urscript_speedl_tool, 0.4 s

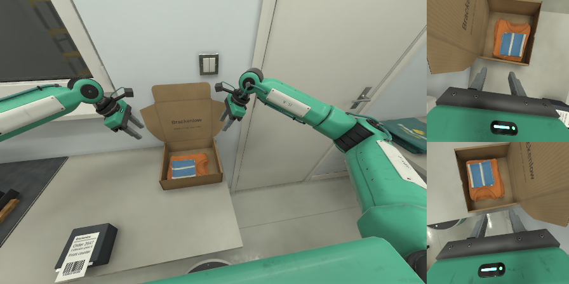R 44 368 509, -40 91 9, -14 -16 98, 50. L -303 367 456, 36 91 21, 16 16 -97, 50. Base. Camera 647, 0 69 73, 100 0 0

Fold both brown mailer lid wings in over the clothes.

speedl(in_tool([-0.053, 0.069, -0.112, -0.02, 0.07, -0.02]), a=5) # right
rq_move(140) # right
speedl(in_tool([-0.019, -0.064, -0.100, 0.01, 0.08, 0.03]), a=5) # left
rq_move(138) # left
set_base([0.000, 0.000, 0.000])
